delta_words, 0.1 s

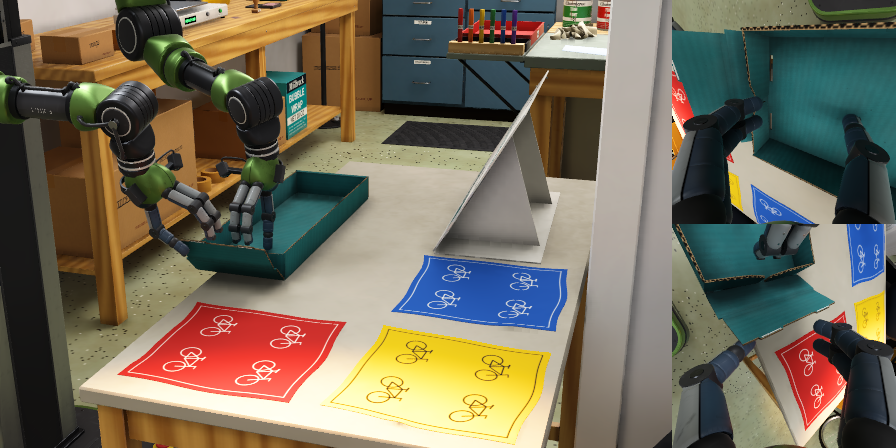R -235 530 1430, 61 79 -5, 69 -57 -45, 64, tips 0 -41 145, 12 40 147, -12 40 147. L -157 570 1540, -17 90 -41, 33 44 83, 90, tips 0 76 145, 12 -31 146, -12 -31 147. Base. Camera 621, 0 34 94, 100 1 0

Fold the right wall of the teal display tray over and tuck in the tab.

R right 0 tipaway 0i500501500m500501500 L left 8 down 2 away 7 tipnear 8 cw 8 tipleft 3 close 3t500497501i500500500m500500500 B500500500
